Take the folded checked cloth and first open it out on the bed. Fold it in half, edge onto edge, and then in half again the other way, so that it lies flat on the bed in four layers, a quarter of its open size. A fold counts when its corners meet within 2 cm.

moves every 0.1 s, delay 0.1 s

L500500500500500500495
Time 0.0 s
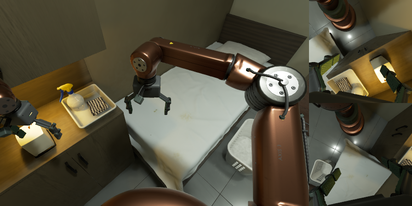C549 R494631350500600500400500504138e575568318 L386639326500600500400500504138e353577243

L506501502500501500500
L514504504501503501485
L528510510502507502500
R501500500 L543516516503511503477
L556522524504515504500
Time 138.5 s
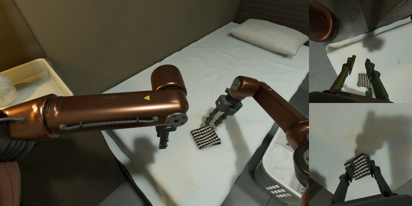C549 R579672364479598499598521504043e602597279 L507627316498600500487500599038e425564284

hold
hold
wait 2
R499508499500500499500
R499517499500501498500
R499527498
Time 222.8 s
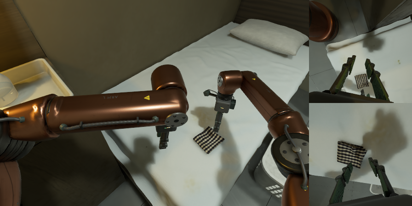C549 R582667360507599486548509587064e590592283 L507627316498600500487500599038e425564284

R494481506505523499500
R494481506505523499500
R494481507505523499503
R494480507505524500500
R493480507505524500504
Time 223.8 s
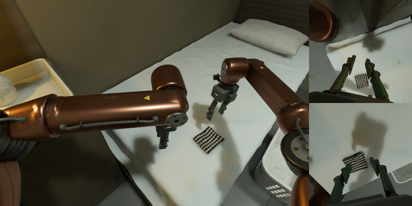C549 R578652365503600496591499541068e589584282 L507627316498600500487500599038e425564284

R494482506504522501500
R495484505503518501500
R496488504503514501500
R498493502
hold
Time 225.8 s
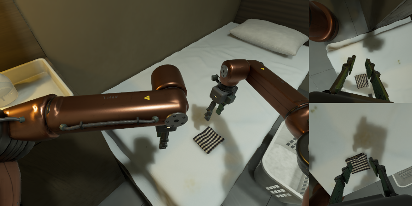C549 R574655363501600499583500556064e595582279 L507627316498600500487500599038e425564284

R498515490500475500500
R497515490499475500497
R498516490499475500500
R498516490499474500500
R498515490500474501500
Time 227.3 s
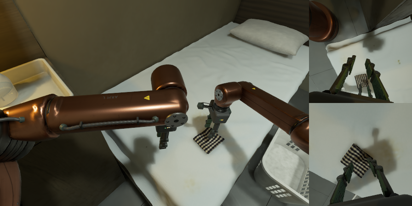C549 R572674352500600498493503600055e605587275 L507627316498600500487500599038e425564284

R499515493500482500497
R499517495
R500518498
R501517499500497500500
R501515500
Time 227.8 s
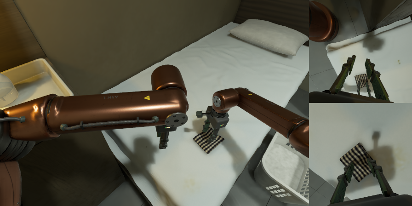C549 R572681350501600497477503597052e605589276 L507628316498600500487500599038e425564284

R501514501
R500512501
R498509500
R497505499
R495502498
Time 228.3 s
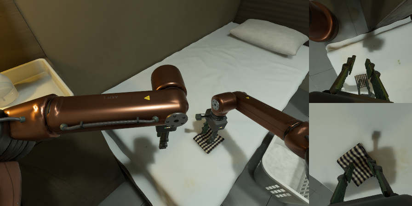C549 R572685350501600498477502597052e605592276 L507628316498600500487500599038e425564284

R494501498
R493500498
R493500498
R494500498
R496499499
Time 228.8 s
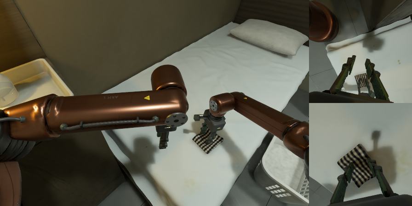C549 R570685350501600498477502597052e605592277 L507628316498600500487500599038e425564284

R498495499
R499489499
R500485499
R500482500500501500500
R501481501500504500500
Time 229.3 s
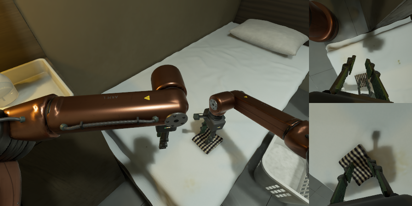C549 R569682350501600498477502597052e605590276 L507628316498600500487500599038e425564284

R501481503500508500503
R502482505500514500500
R503483507500519500503
R503483509500523500500
R504482510500525499500
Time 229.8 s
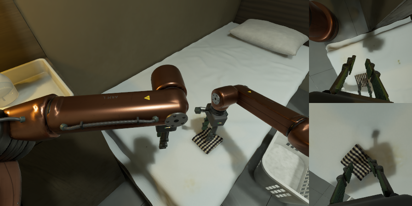C549 R570675352500600498495502600056e604587276 L507628316498600500487500599038e425564284

R503482510501526499500e492491503
R503482509501526499503e492489502
R503482509501526500500
R504482510501525500500
R503482510501525500500
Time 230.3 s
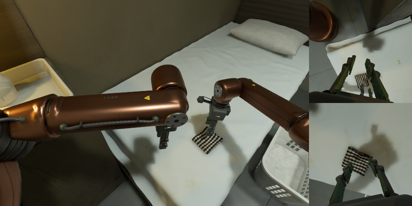C549 R571668355500600498530502595059e601584277 L507627316498600500487500599038e425564284

R503482510500525499503
R503482509500526499500
R503481509500526499500
R503482509501526500500
R503482509501526500503
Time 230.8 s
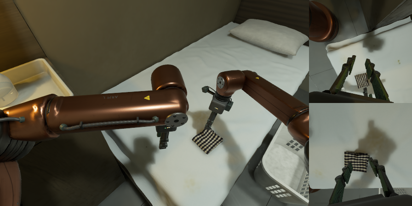C549 R572661359500600498561501579062e598582278 L507627316498600500487500599038e425564284

R504482510501526500500
R504482510501526500500
R503482510500525500500
R503482510500525500503
R503481509500525500500
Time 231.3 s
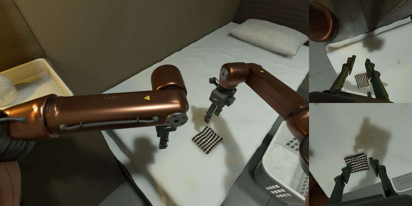C549 R574654363499600499585501553068e595582279 L507627316498600500487500599038e425564284

R504481509501526499500
R503482509501525499500
R503483509501524499500
R502486508500520500500
R502489506500516500500
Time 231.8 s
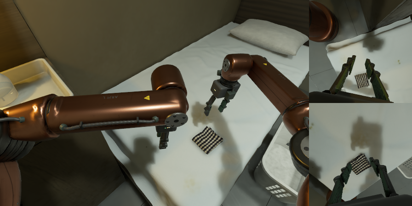C549 R575648367500600500597500522068e590581281 L507627316498600500487500599038e425564284

R501493503500510500500
hold
hold
hold
hold
R498506498501497500500
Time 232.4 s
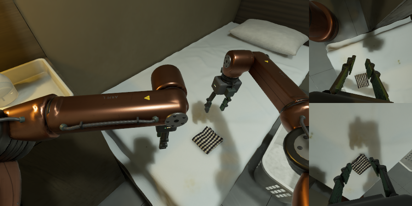C549 R576646368500600500599500514068e589582282 L507627316498600500487500599038e425564284

R497513495501493500495
R495525491501488499500
R493535487501483499491e517498493
R490542484501479499500
R489546483501477499494
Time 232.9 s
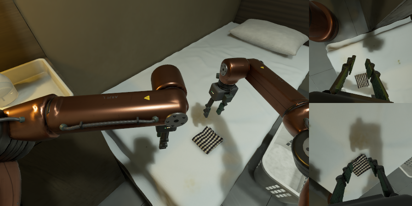C549 R574656364501600501595499530058e594581279 L507627316498600500487500599038e425564284

R489548482501476498500
R489549482501476498494
R490545484501478498500
R491541486500481499500
R494533489500486499500
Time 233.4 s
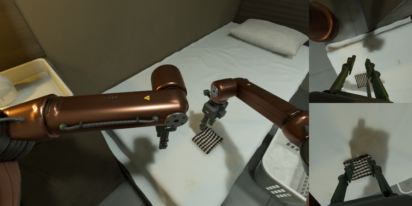C549 R569674358503600503582496557049e599585278 L507627316498600500487500599038e425564284

R496525493500490500500
R498519495
R499515498
R499515499500499500500
R499514499
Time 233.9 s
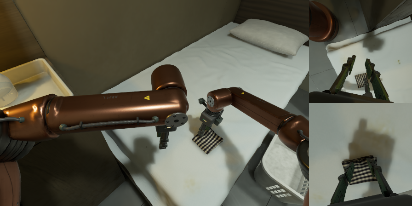C549 R568683356503600503576496564049e599589279 L507627316498600500487500599038e425564284

hold
R500505500500500500503
R501502500500501500500
R501502500500502500505
R502501500500503500500
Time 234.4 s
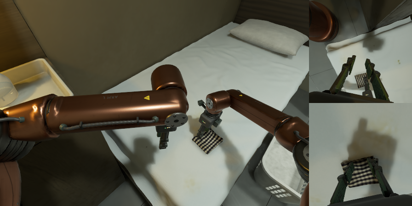C549 R568685356503600503577496564054e599590279 L507627316498600500487500599038e425564284

R502501500500503500500
hold
R502500500
R501495500
R501490500
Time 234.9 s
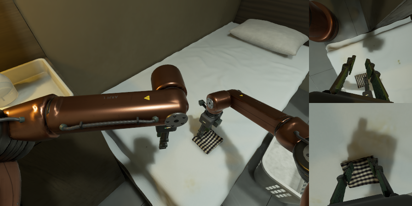C549 R569685357503600503578496562054e599590279 L507627316498600500487500599038e425564284

R501485500
R501481501500501500500
R501477503500504500500
R503473505500508501506
R505465509500513501500e494486500
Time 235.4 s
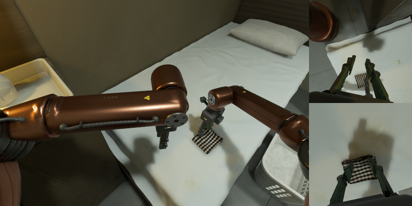C549 R569678357503600503580496559055e599587278 L507627316498600500487500599038e425564284

R508456513499519501509
R509448516499522501500
R510446517499525502504
R510445518500525502500
R510447517500524502500
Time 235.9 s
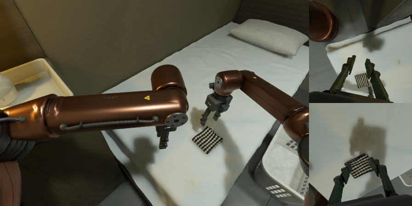C549 R573659363501600501594499534068e595582279 L507627316498600500487500599038e425564284

R508454515500521501500
R506465511499516500500
R504479507499510500500
R502489503500505500503
hold
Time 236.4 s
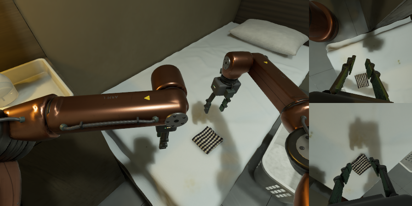C549 R576646368500600500599500514068e589581281 L507628316498600500487500599038e425564284

R500498500
hold
hold
hold
hold
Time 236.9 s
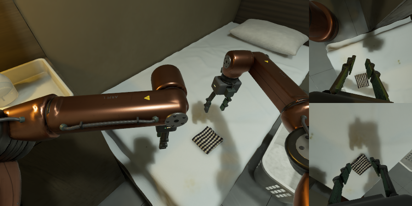C549 R576646368500600501599500513071e589581281 L507627316498600500487500599038e425564284

hold
hold
hold
hold
hold
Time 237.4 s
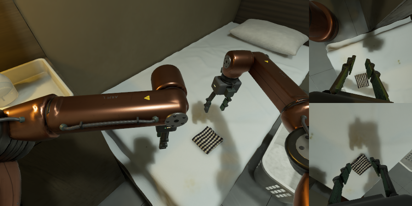C549 R576646368500600501599500513071e589581281 L507627316498600500487500599038e425564284

done
